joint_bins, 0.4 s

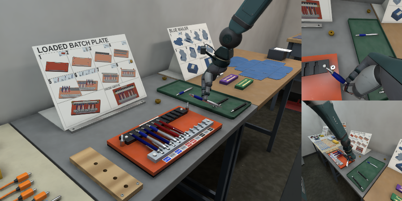R joints 84 36 117 15 58, 149 -465 87, 49 19 -85, -61 -62 -49, 1, tips 15 32 125, 17 52 126, 6 44 65. Torso joints 727. Base. Camera 930 -78 460, -69 -58 -42, -66 75 5

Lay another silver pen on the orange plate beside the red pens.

97 146 87 189 238 0 128 128 128 128 128 128 128 128 128 128 128 128 128
